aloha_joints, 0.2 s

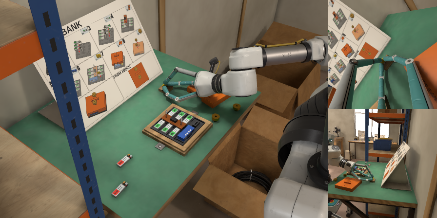R joints 130 98 -124 141 -154 52 65, 581 -357 877, 91 -5 -41, -42 -4 -91, 9, tips 0 -8 197, 12 4 198, -12 3 198. Torso joints 203. Camera 94 429 1582, 40 -63 -66, -85 -53 -1
[2.274, 1.718, -2.156, 2.461, -2.693, 0.902, 1.135, 0.05, 0.000, -0.008, 0.197, 0.012, 0.004, 0.198, -0.012, 0.003, 0.198, 0.203]

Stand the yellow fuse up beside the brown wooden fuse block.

[2.274, 1.717, -2.153, 2.458, -2.686, 0.903, 1.130, 0.00, 0.000, -0.008, 0.197, 0.005, 0.002, 0.196, -0.005, 0.003, 0.196, 0.203]
